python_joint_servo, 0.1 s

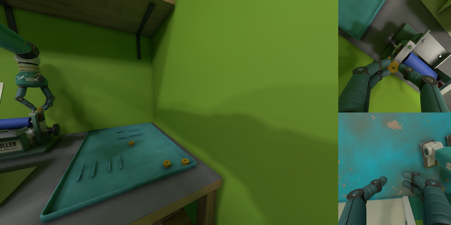R joints -1 34 -76 53 -31 -19 37, -83 -337 347, 0 0 -100, 34 94 0, 33, tips 0 -26 146, 12 24 147, -12 24 147. L joints 107 127 -123 47 -59 82 135, 100 824 973, 0 0 -100, -94 -35 0, 14, tips 0 15 144, 12 -16 146, -12 -15 145. Torso joints 449. Base. Head 46 11. Camera 170 67 1046, 68 70 -19, 72 -70 0
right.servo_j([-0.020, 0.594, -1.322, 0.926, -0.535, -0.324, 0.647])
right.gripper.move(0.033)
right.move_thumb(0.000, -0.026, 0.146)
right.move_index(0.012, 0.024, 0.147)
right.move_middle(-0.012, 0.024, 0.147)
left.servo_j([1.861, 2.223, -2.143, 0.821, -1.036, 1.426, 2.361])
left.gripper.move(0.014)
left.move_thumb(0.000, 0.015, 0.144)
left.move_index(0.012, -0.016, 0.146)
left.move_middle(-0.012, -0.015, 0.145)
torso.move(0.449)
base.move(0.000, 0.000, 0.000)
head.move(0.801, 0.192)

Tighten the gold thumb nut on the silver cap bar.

right.servo_j([-0.020, 0.594, -1.321, 0.926, -0.537, -0.324, 0.647])
left.servo_j([1.876, 2.220, -2.147, 0.808, -1.044, 1.437, 1.861])
left.gripper.move(0.000)
left.move_thumb(0.000, -0.011, 0.130)
left.move_index(0.012, 0.006, 0.136)
left.move_middle(-0.012, 0.006, 0.136)
head.move(0.801, 0.191)
